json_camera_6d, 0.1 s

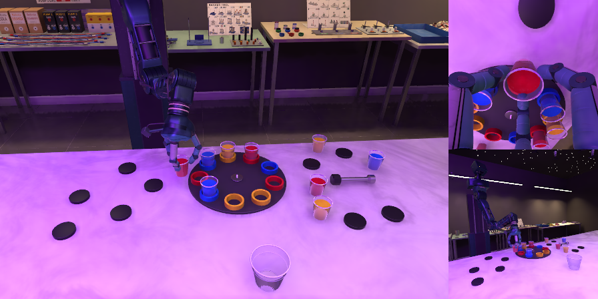R -134 36 1015, 0 84 54, 20 -53 82, 43, tips 0 -29 152, 26 15 152, -26 15 152. Base. Camera 671, 0 -84 -54
{"arm": {"position": [-0.134, 0.036, 1.015], "rotation": [-0.979, -0.113, 0.168, 0.202, -0.528, 0.825], "gripper": 0.043, "thumb": [0.000, -0.029, 0.152], "index": [0.026, 0.015, 0.152], "middle": [-0.026, 0.015, 0.152]}, "base": [0.000, 0.000, 0.000]}

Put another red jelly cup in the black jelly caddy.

{"arm": {"position": [-0.095, 0.031, 1.022], "rotation": [-0.993, -0.069, 0.099, 0.121, -0.536, 0.836], "gripper": 0.028, "thumb": [0.000, -0.019, 0.148], "index": [0.014, 0.007, 0.148], "middle": [-0.014, 0.008, 0.147]}, "base": [0.000, 0.000, 0.000]}
